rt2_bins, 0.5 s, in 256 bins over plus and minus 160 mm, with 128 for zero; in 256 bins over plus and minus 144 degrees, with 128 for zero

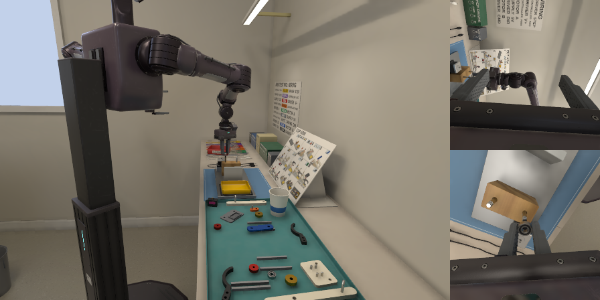R 528 -66 1001, 0 0 -100, -98 22 0, 21. L 429 306 1240, 71 -71 0, 0 0 100, 110. Base. Camera -413 -919 1349, 72 65 -26, 67 -74 2

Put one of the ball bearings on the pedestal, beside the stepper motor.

0 127 125 118 128 128 128 221 128 128 128 128 128 128 0 128 128 128
